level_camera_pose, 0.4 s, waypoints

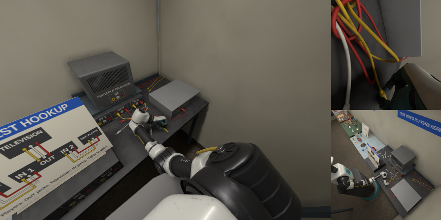R 6 658 439, 50 78 -38, 60 0 80, 0, tips 15 37 123, 16 59 124, 7 44 65, -10 40 58, -21 40 52. Base. Head -38 45. Camera 671, 1 72 69, 100 -1 0
R502665360550578462560500580000t500500500i500500500m500500500r500500500l500500500 B500500500 E500500

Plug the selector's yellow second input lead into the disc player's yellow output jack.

R502664360551577462559500581000t502515495i503485495m500500499r500501499
